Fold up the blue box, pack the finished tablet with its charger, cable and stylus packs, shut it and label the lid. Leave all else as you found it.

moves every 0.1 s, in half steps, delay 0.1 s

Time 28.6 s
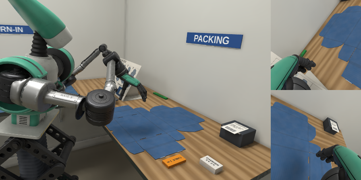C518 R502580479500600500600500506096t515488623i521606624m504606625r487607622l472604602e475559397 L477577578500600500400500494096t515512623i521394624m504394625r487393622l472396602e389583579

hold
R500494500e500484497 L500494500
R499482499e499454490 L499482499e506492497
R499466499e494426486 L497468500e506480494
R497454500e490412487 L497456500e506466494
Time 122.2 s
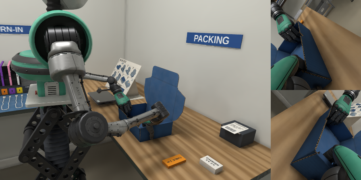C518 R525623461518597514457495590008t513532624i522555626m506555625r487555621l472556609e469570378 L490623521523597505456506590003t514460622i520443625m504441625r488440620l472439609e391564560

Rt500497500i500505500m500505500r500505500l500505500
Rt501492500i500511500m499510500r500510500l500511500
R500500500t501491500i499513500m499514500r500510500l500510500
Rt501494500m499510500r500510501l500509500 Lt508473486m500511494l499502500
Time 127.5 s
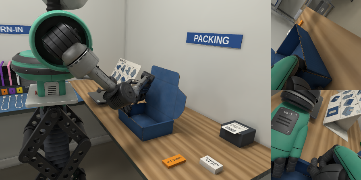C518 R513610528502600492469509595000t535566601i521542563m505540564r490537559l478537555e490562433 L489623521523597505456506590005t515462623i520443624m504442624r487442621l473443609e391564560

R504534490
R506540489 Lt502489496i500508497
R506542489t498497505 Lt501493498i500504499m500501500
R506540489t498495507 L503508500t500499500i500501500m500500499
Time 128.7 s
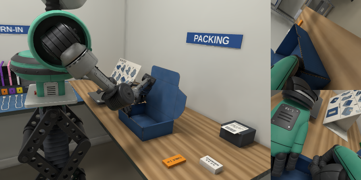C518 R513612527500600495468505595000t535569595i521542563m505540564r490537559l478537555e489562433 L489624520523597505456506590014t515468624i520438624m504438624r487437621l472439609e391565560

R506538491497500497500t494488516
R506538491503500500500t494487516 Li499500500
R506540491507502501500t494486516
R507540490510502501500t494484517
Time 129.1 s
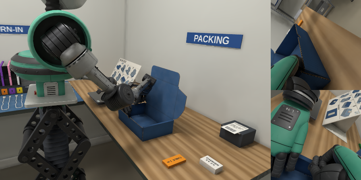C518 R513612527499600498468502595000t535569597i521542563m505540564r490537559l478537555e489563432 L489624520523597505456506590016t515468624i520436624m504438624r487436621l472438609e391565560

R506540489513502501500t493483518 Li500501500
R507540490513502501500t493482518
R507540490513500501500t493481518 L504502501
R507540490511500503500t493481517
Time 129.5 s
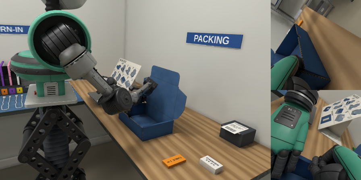C518 R513612528495599511469489594000t535569599i521542563m505540564r490537559l478537555e487566428 L489624520523597505456506590015t515468624i519437624m504438624r487436621l472438609e391565560

R507542490510500501500 Li501501500
L504500501
R506530491493502496500 Lt500505500i501495501m500495501r500496500l500493500
R503504497477502492500t493480517 Lt500507500i501491501m500493501r500494501l500491500
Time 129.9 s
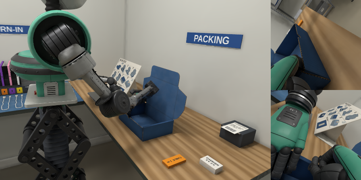C518 R513612528492598520469478592000t534569600i521543564m505540564r490537559l478537555e485568426 L489624520523597505456506590015t515468624i520438624m504438624r487436621l472438609e391565560

R506474494466500486500t493480516 Lt500507500i501489501l500491500
R515446479463500486500t494481514 Li501492500m500496500r500497501
R527436456469500489500t495486508 L500500500i501495500
R537444435482500493500t503504496 Lr500499500
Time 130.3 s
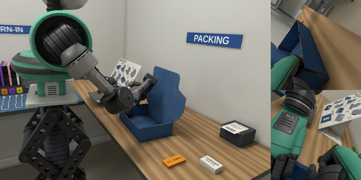C518 R514607526499600502469498595000t528553614i521542563m505540564r490537559l478537555e490564428 L490624521523597505456506590031t515475624i521428625m504431625r487431622l472428609e391565560

R544464419490500496500t506514488 L499502499
R548482409t506515487 Li500501500
R549492405497500500500t503510491 L499484501i500502500
R551496404 L497440500i500503500
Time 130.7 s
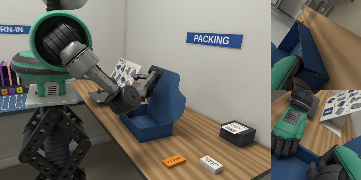C518 R522598510503600493469507595000t533561606i521542563m505540564r490537559l478537555e495561418 L490624520523597505456506590033t515476624i522425625m504430625r487430622l472428609e391565560

R551494404 L497402500i500503500
R548498404496502501500 L496388499i499503500
R546500402494504500500 L499406499
R541502402493508499500 L501448499
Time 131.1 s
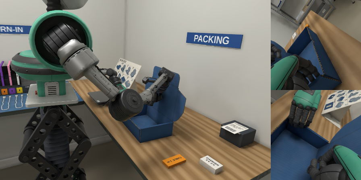C518 R533598490502600492470509595000t534564603i521542563m505540564r490537559l478537555e496560404 L489607520523597505456506590031t515476624i521429625m504430625r487430622l472428609e390560565

R538502402490510499500
R538504402489510497500 L500500500
R534504415492508497500
R518504453
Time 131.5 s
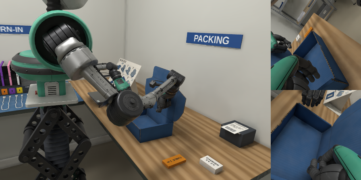C518 R541598469503599486476515596000t534564603i521542563m505540564r490537559l478537555e495558392 L489600520523597505456506590031t515476624i521430625m504430625r487430622l472428609e391559566

R506502486497500500500
hold
hold
Rt500500499i500499503
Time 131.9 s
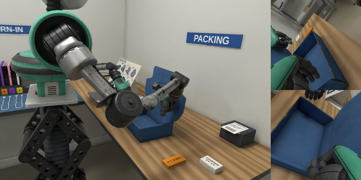C518 R544598463504599483477517596000t534564603i521542563m505540564r490537559l478537555e495557388 L489600520523597505456506590031t515476624i521430625m504430625r487430622l472428609e391559566

Rt499492508i500494519m500498508r500499502
Rt497470520i500506546m500505533r500497519l502495508
Rt489448523i501540559m499531555r498520554l501502534
Rt482439511i501564542m499565549r497555559l497532552
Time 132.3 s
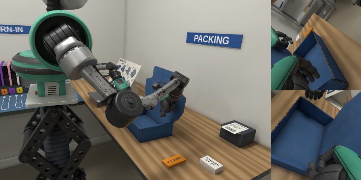C518 R544598463504599483477517596000t534553613i520536584m505538576r490535564l478536557e495557388 L489601520523597505456506590031t515476624i521430625m504430625r487430622l472428609e391559566

Rt486459502i500553514m499559526r497570538l490563539
Rt491475496i500530498r499545510l493563512
R500498500t496489497m500512499r500517499l499533496
Rt498493498i500505498r500509499l501511495
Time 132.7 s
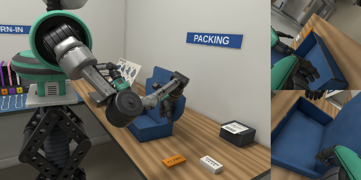C518 R544599463504599483477517596091t517495625i521601626m504602626r487598623l471590609e495557388 L489601520523597505456506590031t515476624i521430625m504430625r487430622l472428609e391559566

Rr500507499l501506497
Rm500501500l501504498
Rl500502499
Rl500501499
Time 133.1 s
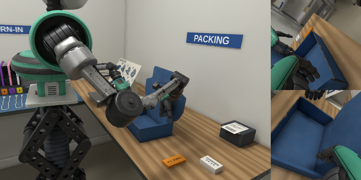C518 R544598463504599483477517596096t515488623i521602625m504606625r487607622l472603603e495557388 L489601520523597505456506590031t515476624i521430625m504430625r487430622l472428609e391559566

hold
hold
Rl500499501
hold
Rl500499501
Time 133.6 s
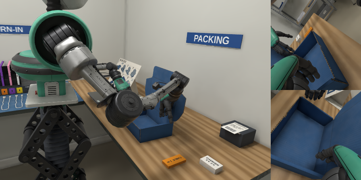C518 R544598463504599483477517596096t515488623i521602625m504606625r487607622l472604602e495557388 L489601520523597505456506590031t515476624i521430625m504430625r487430622l472428609e391559566

Rl500501500
hold
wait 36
R499496484503516500500t500501500i500503499m500498500r500498500l500501500 L490496530497486497500t500501500r500499500l500499500
R497492469504530499500t500503501i500501500m500497500r500497500l500499500 L479494561493472496500t500502500i500499500m500499500
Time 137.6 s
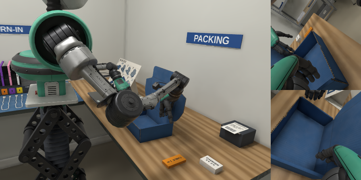C518 R544598463504599483477517596096t515488623i521602625m504606625r487607622l472603603e495557388 L489601520523597505456506590031t515476624i521430625m504430625r487430622l472428609e391559566

R494490463506538497500m500497500 L471492575491464494500r500499500
R493490465506538497500t500503501i500499500m500498500r500498500l499500500 L469492574491464494500i500498500m500498500r500499500l500499500
R496490465504538499500t500506501i501500500m500499500r500498500l500499501 L471490575493464493500
R496490465504536499500t500511502i500498501m500498500r500497500l500498502 L473490575494464494500t501501500r500498500l500498500
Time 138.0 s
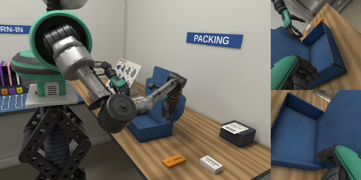C518 R543597457501599486501514599096t515491624i521602625m504603625r487603622l472602603e489557379 L484599534525597505437512577034t514478624i521429625m504429625r487428622l472427609e378549570

R497490466506536497500t500501500i500499500m500499500r500497500l500499501 L473490572494466494500r500499500e445448502
R496492465506536497500t500503501i500496501m500498500r500496500l500497502 L473492572491466494500t500502500i500499500m500499500r500499500e445468487
R496490465504538499500t500498499i500502499m500498500r500498500 L472494571491464494500
R496490465504538499500t500501499i500502498m500495500r500497500l500497501 L471494572494464494500i500498500m500498500r500499500l500499500
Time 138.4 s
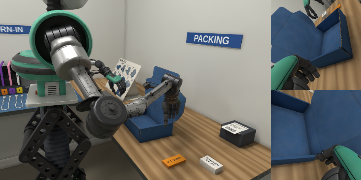C518 R542595450500600490528509596088t515497625i521597627m504602625r487600622l472600605e482555369 L479597549528596506421520558036t515479624i521428625m504428625r487427622l472425609e366538571

R497488466506536497500i500503498m500495500 L471492572494464494500i500499500
R496490465506536497500t500502499i500500498m500495500r500497500 L471492575493464496500t500501500i500499500r500498500l500498500
R496492465504538499500t500502500i500505498m500499500l500499501 L471494575493464496500
R496492465504538499500t500508501i500502499m500498500r500497500l500498501 L472492574494464494500t500502500i500499500m500499500
